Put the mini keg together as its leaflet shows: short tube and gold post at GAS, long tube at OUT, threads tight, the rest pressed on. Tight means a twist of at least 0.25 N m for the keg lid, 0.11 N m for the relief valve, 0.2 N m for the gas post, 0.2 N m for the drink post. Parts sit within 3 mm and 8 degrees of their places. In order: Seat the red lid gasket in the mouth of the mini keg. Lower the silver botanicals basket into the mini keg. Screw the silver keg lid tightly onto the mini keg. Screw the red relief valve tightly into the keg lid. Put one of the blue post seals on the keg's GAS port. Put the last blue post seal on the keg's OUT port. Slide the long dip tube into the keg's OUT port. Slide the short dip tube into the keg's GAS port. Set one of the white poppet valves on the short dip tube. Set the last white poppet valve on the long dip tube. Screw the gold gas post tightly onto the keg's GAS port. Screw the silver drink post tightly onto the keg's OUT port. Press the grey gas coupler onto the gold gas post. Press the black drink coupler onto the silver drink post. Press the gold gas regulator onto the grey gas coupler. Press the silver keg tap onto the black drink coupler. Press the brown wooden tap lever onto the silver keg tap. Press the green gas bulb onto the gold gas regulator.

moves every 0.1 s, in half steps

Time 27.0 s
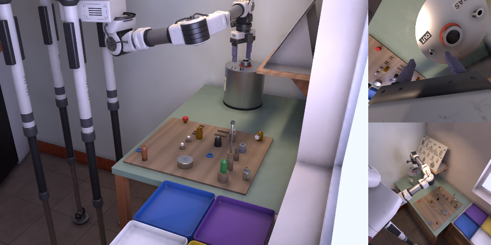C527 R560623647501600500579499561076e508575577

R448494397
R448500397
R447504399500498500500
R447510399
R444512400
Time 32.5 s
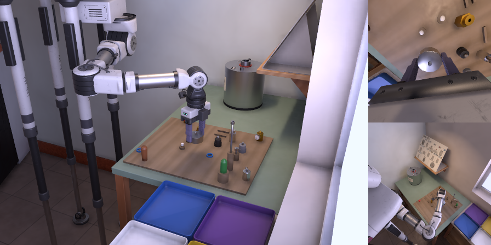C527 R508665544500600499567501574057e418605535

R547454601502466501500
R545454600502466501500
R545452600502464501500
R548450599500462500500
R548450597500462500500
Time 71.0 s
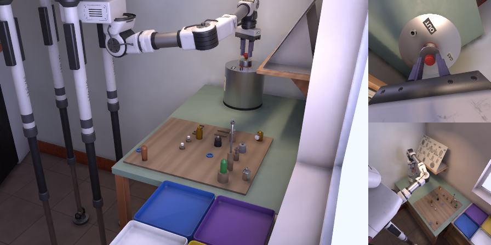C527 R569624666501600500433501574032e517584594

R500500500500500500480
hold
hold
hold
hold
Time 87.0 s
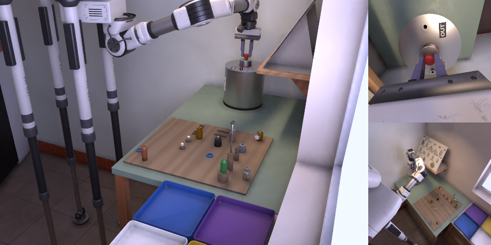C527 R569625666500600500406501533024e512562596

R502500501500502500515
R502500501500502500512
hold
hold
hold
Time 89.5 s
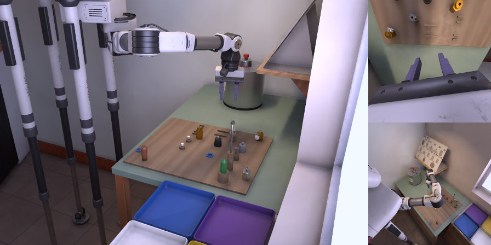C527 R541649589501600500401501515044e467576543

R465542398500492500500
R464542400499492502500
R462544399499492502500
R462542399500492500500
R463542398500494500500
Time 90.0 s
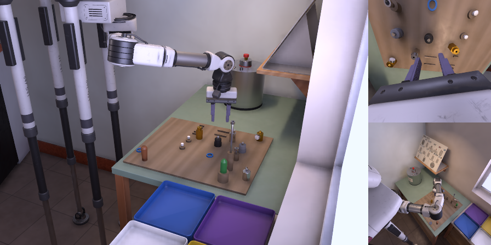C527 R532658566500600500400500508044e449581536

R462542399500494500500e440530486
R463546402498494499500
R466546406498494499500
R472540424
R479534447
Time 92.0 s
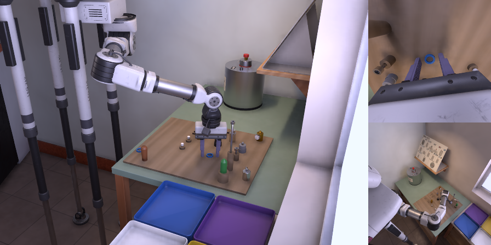C527 R521681539500600500400500503044e436594533

hold
hold
hold
hold
hold
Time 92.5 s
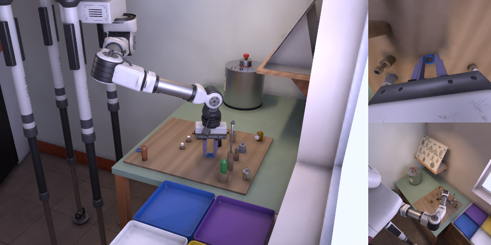C527 R521681539500600500400500503025e436594533

hold
R502476505
R505450513
R512432539
R520432568500496500500
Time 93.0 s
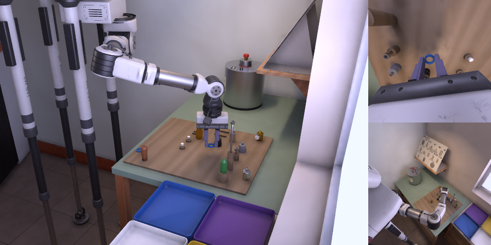C527 R523671544501600500400501503025e436589534

R529438587
R531446595500494500500
R533452601502494501500e551480509
R535454602502494501500e561486512
R535456602502494501500
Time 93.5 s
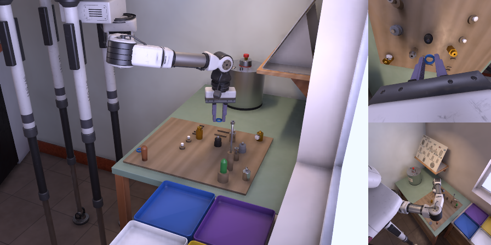C527 R532657569500600500400500498025e448582536

R535458602500494500500
R533458601500492500500
R536456600500492500500
R537454598500492500500
R537452598500494500500
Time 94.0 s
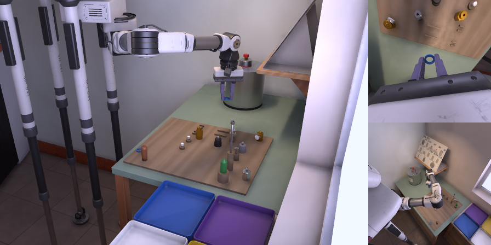C527 R541646595500600499400500491025e467576542

R535450597502494501500
R537450598503492499500
R538452596501492498500
R538452596501492498500
R538452596500492500500
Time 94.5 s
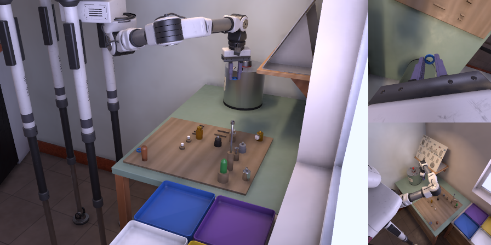C527 R551633619501600500401501485025e485570555

R538452596500492500500e564486565
R537452598500492500500e563488571
R537452598500494500500
R537454598500494500500
R537458598501494498500
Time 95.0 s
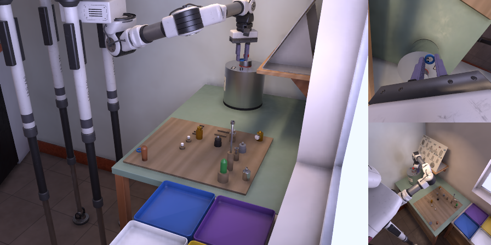C527 R561621644500600500402500479025e502566573

R539460599501492498500
R538464601
R539472603500494500500
R538482605500494500500
R537506602500494500500
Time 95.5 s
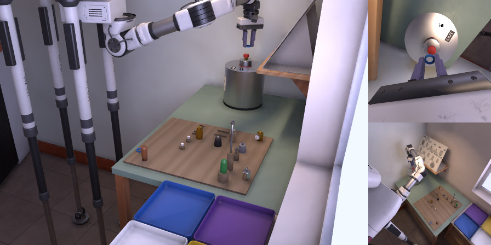C527 R572613670500600500404500474025e514564599

R533530592
R523546562501498498500
R513548533
R506542510
R503530504
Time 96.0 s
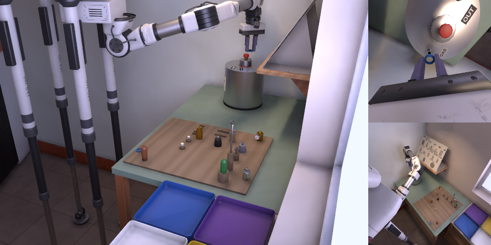C527 R577624682500600500404501472025e519570612

hold
R500506500
hold
hold
R501512498
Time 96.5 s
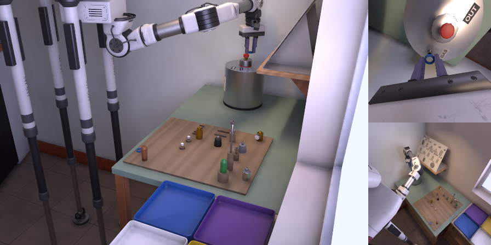C527 R577625682501600500404501472025e519571612

R501524498
R501530498
R501528498
R501522498
R500516500
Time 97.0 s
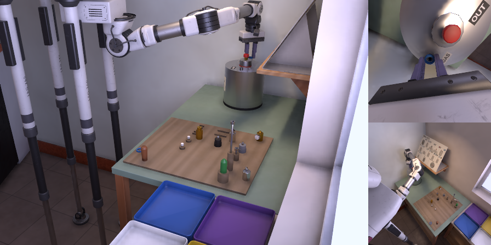C527 R577632682500600500404500472025e520574611

R500510500
R500506500
hold
hold
hold
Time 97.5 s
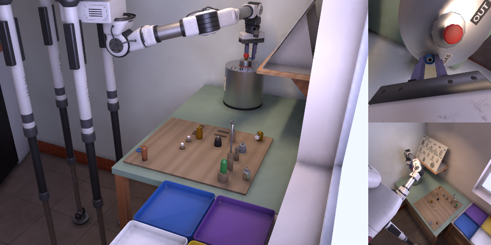C527 R577633682500600500404501472025e520575611

R500508500
R500514500
R500514500
R500510500
hold
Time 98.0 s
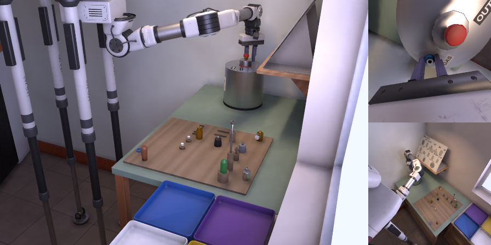C527 R577635682501600500404501472025e520576611

hold
hold
R500500500498500499515
R500500500498500499511
hold
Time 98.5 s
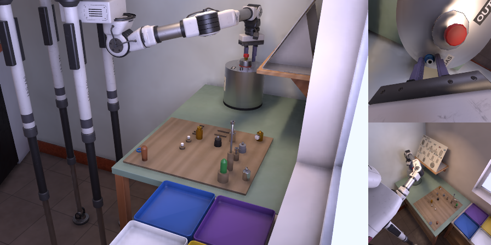C527 R577635682501600500404501472035e520576611

hold
hold
hold
hold
hold
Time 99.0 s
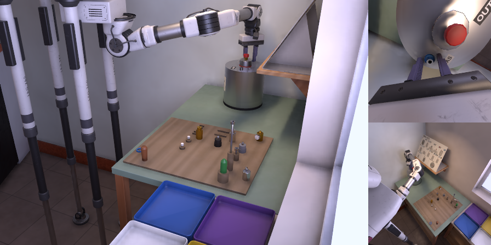C527 R577635682501600499404501472036e520576611

R499472497502500501508
R496444494
R485418480
R472412466500498500500
R456426445e472460433
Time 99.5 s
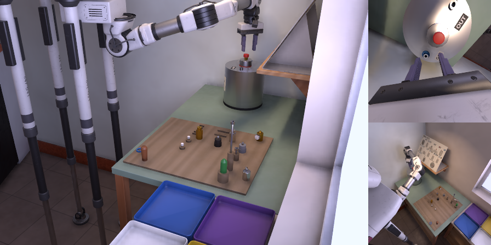C527 R573619677501600500404501472044e517568607

R442452427500498500500e467470413
R435480415500498500500
R432498411e460500394
R432510411499498502500e462524395
R433516409e456526399
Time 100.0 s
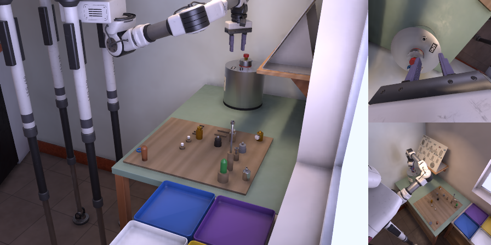C527 R555616655502600500405501470044e507565582

R433520409499498502500
R433522409
R435522410501496503500
R437524409
R437524409
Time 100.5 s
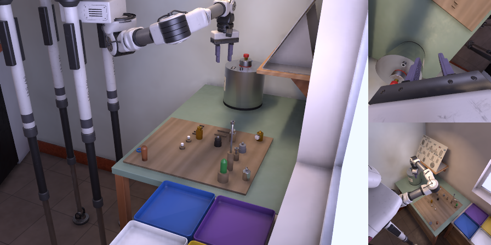C527 R538622633501600500405501468044e490569559

R436526407500498500500e414524425
R438526408e410528429
R438526408499496502500e401514438
R441526407e395508447
R441528407
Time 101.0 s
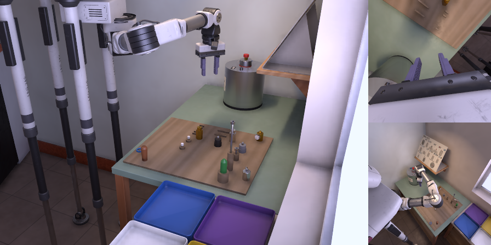C527 R522628609501600500406501466044e465573542

R442530409
R442532409500498500500
R442534409
R444536413
R457534432
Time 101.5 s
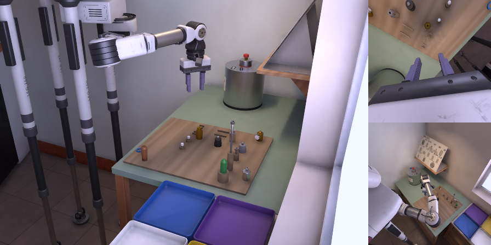C527 R507637587501600500406501465044e435581535

R471532455
R486520478e476516499
R495508493e494510499
hold
hold
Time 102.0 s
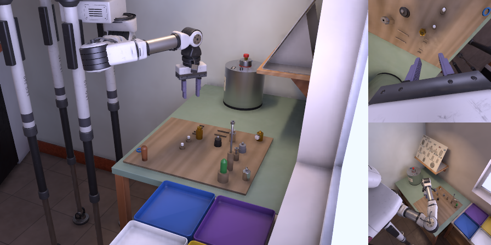C527 R504640583501600500406501465044e427585534

R500500500 B499500499
B499504490
B500511474
B501518456
B502524443
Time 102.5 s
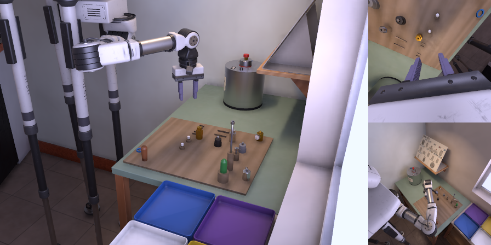C527 R500640577500600500404500473044e421585535

B502526437
B501525439
B501521449
B500514464
B500507483
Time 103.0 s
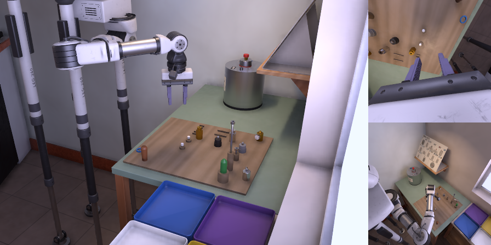C527 R491640566501600500400501490044e405585538

hold
hold
hold
hold
hold
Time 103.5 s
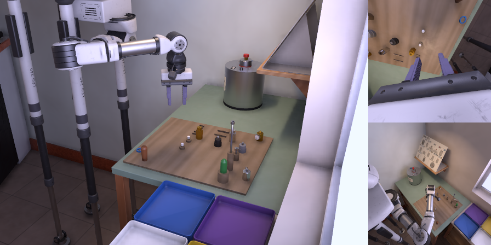C527 R491640565500600500400500491044e404585538

Re499490502
Re497472505
Re496454509
Re495450511
R489496495e482462514
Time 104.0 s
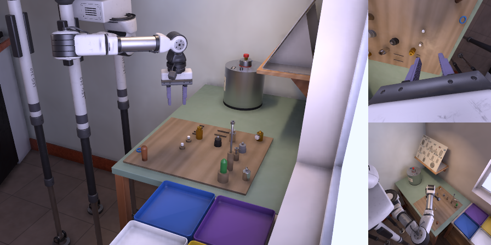C527 R490640565500600500400500491044e404577540

R469492485
R451504474
R433532468
R428558465499498502500
R431570464
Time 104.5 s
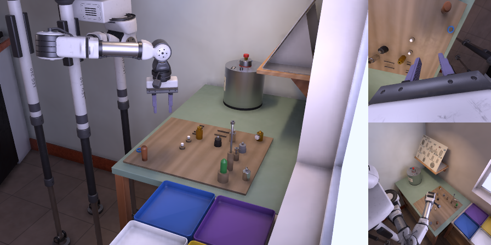C527 R476648558500600500400500490044e388579547

R433574465
R434574466500498500500
R434572466
R434570466
R445564471
